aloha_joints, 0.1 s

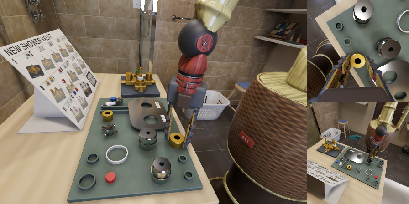R joints 3 9 47 105 1 19 -64, 456 -16 47, 0 1 -100, 87 -50 0, 45. Torso joints 258. Camera 631 310 372, -23 -83 -51, -97 22 8
[0.044, 0.159, 0.813, 1.826, 0.019, 0.339, -1.110, 0.34, 0.258]

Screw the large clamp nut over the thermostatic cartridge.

[0.043, 0.107, 0.784, 1.856, 0.016, 0.387, -1.107, 0.29, 0.258]
